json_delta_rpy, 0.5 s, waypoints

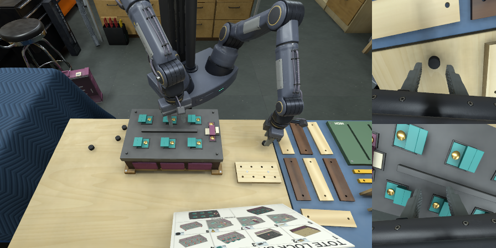R 304 -305 182, 7 -1 -100, -21 -98 -1, 42. L 535 25 43, -1 0 -100, 63 -78 0, 42. Base. Camera 692 -527 770, -49 33 -81, 57 82 -1

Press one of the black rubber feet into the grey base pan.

{"right": {"position": {"x": -74.9, "y": -91.8, "z": 0.5}, "rotation": {"roll": -1.2, "pitch": -3.3, "yaw": 21.2}}, "left": {"position": {"x": -0.1, "y": -0.3, "z": 0.6}, "rotation": {"roll": -0.1, "pitch": -0.3, "yaw": 0.0}}, "base": {"forward": 0.0, "left": -0.1, "turn_left": 0.0}}
